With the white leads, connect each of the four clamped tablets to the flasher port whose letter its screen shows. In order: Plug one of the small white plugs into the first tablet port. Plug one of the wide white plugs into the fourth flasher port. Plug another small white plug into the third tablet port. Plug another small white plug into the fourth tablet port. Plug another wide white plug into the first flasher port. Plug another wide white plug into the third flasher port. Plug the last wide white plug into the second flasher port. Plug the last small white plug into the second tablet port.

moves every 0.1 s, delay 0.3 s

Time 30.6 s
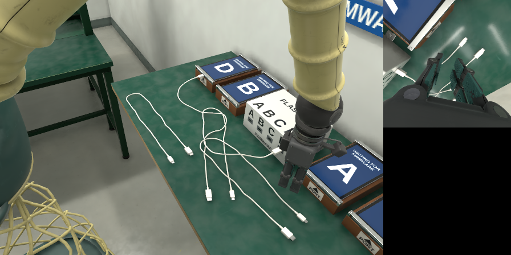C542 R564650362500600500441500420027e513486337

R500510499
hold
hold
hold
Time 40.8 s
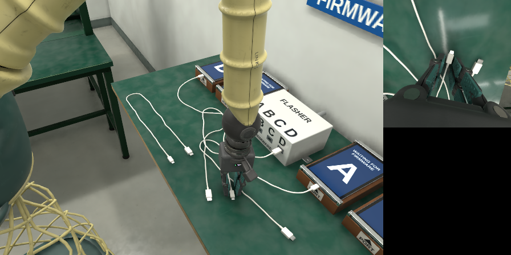C542 R528667373500600500400500495020e508491366

hold
R500484499499497500500
R504469495499492500500
R517462484500480500500
R529467472500469500500
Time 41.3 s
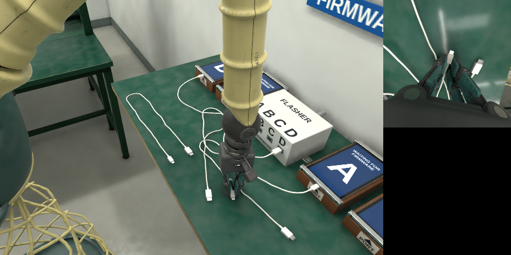C542 R528667373500600500400500495012e508491366

R538480463499463500500e509489448
R539493462499461500500e516501448
R537500465499461500500e518508450
R535500467499460499500
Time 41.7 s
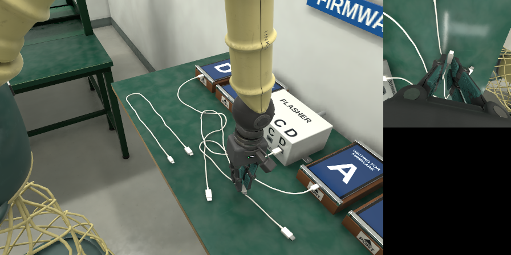C542 R534653366501600500405501467012e504480356

R535499467499459499500
R534500466499460499500
R536500465500460499500
R537500465500461499500e509520434
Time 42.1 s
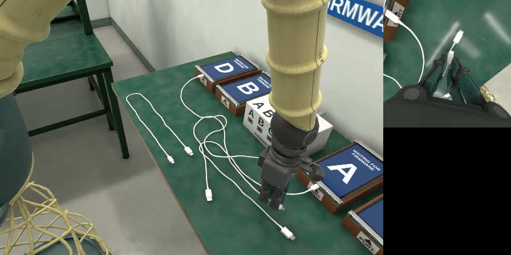C542 R550652351501600500440500420012e510482332

R540501463500461499500e507525431
R544502465500461499500e507532434
R549506476500467499500e510538449
R551510488500476499500e514540470
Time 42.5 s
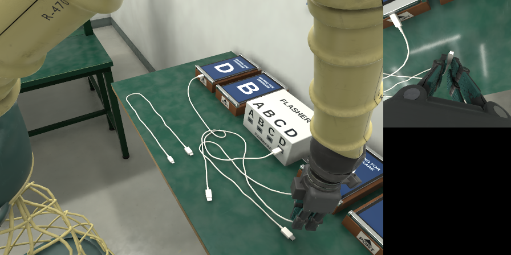C542 R566652335501600500495500400012e515489305

R540511501499487499500e514532491
R525507509e511518505
R511502509500499498500e506507508
R502498506
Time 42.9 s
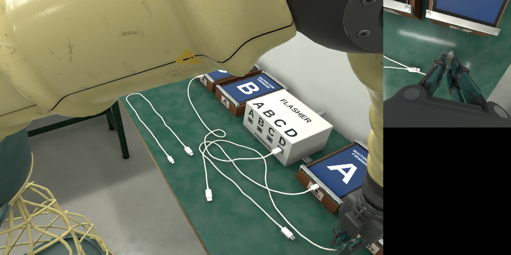C542 R586654324501600502543501410012e519505282

R498497505
hold
R499500503
R500500501
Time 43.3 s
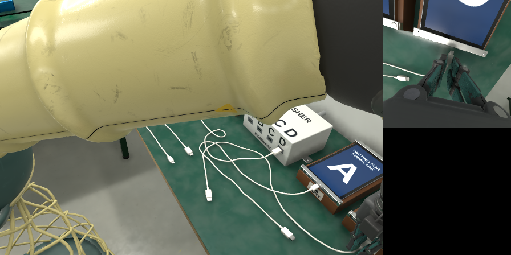C542 R594657325502600501546500411012e521509284

hold
hold
hold
hold
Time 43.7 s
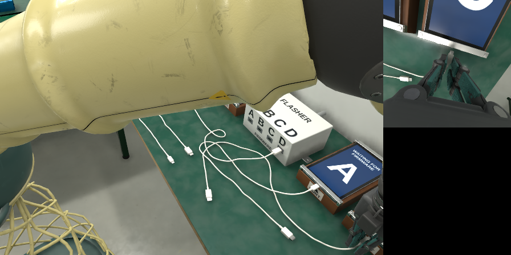C542 R593656326502600501546500411012e522509285

hold
hold
R497497502
R497497503
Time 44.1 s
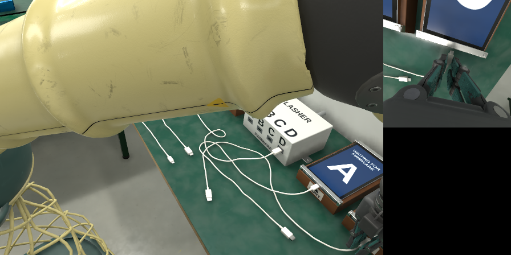C542 R594657325502600501546500411012e522510284

hold
hold
R500500499
hold
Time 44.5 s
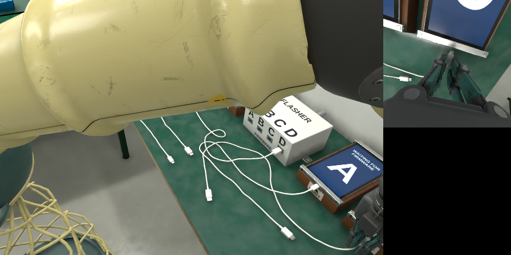C542 R593656326502600501546500411012e522509284

hold
hold
R500500501
R502502500
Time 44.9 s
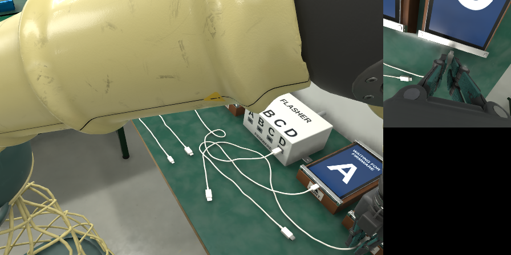C542 R593656326502600501546500411012e522510284

R503502500
R503501501
R503501502
R504500503
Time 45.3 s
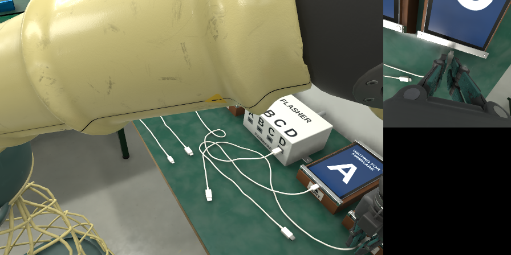C542 R594657326502600501546500411012e522510284

R504500503
R505500503
R507501504
R508501504
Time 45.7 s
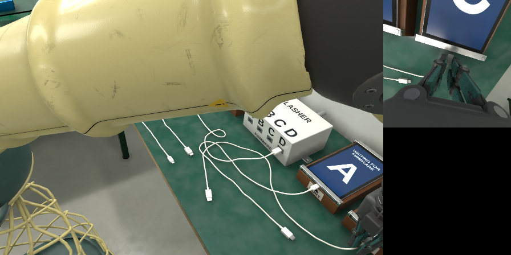C542 R595657326502600501546500411012e523511285

R508501504
hold
hold
R501501500
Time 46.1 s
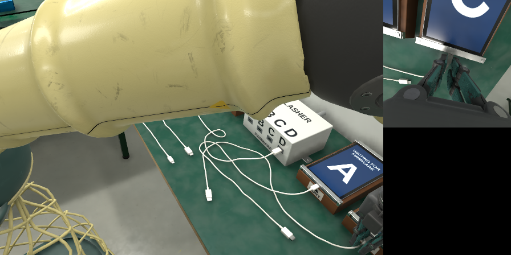C542 R596657327501600501546500411012e523513285

R499500498
R498500498
hold
hold
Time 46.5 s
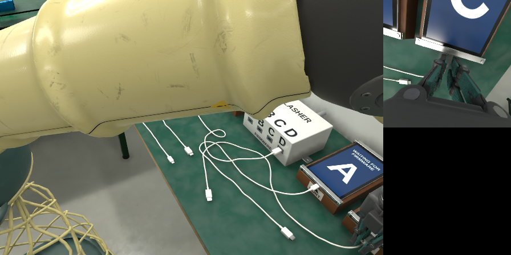C542 R596657327502600501546500411012e523512286

R498500500500501500518
hold
hold
hold
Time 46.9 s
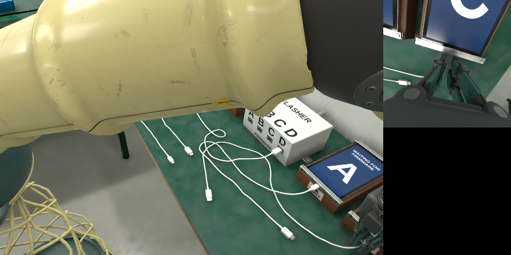C542 R596657327503600502546500411012e523512285

R497491499
R492477497e490485490
R480470497500507500500
R464474499499519501500
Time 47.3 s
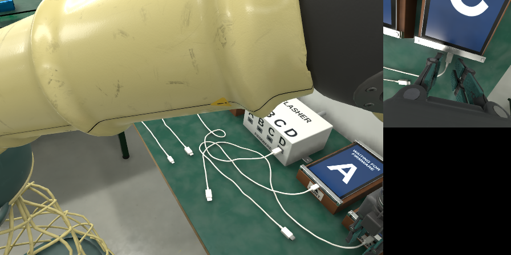C542 R596657327503600502545500411030e523511285

R457484505499530501500
R459493513499536501500
R464500518500538502500e494476541
R469504519500538502500e497484541
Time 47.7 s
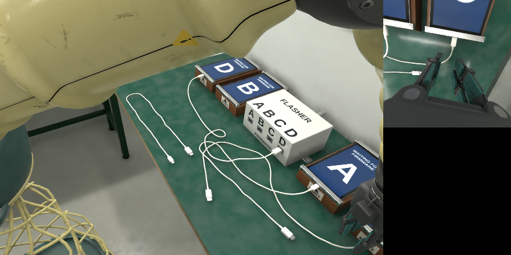C542 R586647326503600501528500404030e517500285

R471507517500537501500e498488543
R471509517500537501500
R470513518500537501500
R470518519500536501500
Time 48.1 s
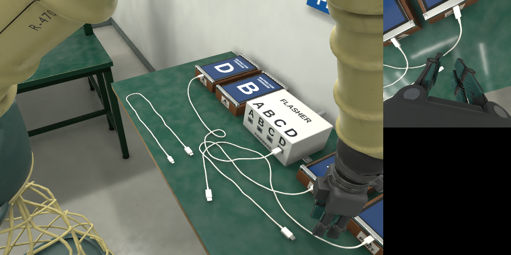C542 R571647333502600500473500404030e513488303

R476523516501530501500
R486525509501520501500
R494520503501510500500
R497511501
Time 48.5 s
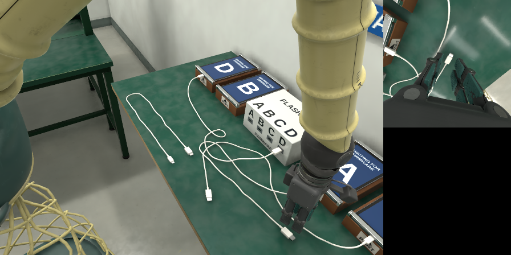C542 R559654341501600499427500431030e513485323

R498503501500500500500
hold
hold
hold
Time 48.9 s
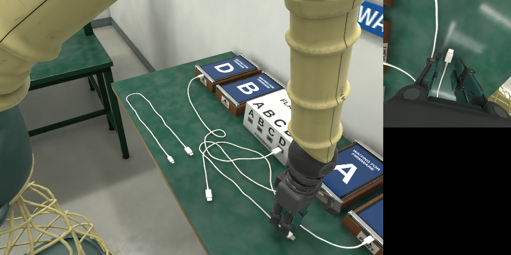C542 R556661343500600500418500442030e516490330

hold
R500499501
R500500501
R501501500
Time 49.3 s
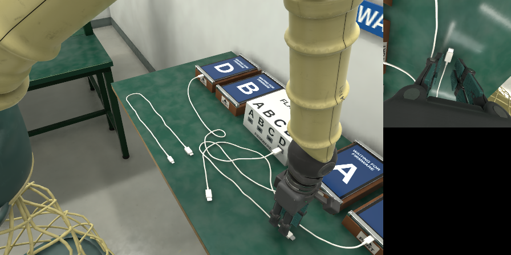C542 R556661343500600500419500442030e517490330

hold
hold
R500499500
hold
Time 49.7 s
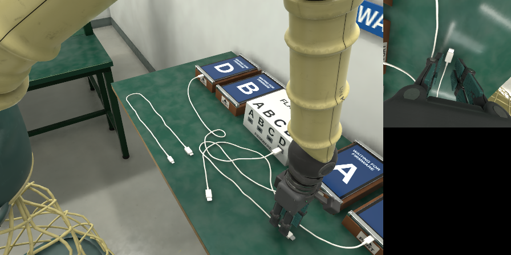C542 R557661343500600500419500442030e517491330

R499503500
R499511500
R499516500
R499515500
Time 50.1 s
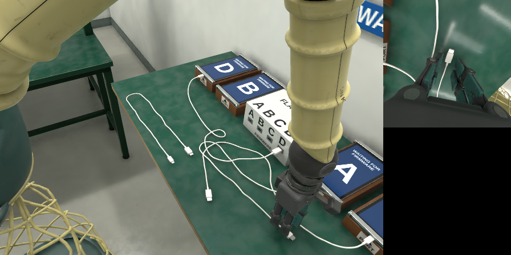C542 R557661343500600500419500442030e517491330

R499510500
R499504500
R499501500500500500490
R499501500500500500490
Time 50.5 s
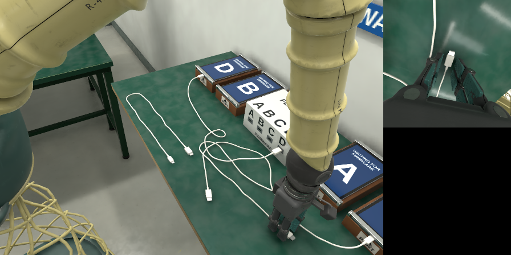C542 R557667343500600500419500442030e520495331

R499501500500500500473
hold
hold
hold
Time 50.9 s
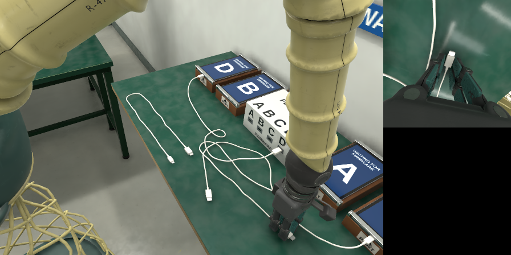C542 R556668343500600500419500442020e520496331

hold
hold
R499487502500498500500
R498474507500495500500e487479494
R491465521500489500500
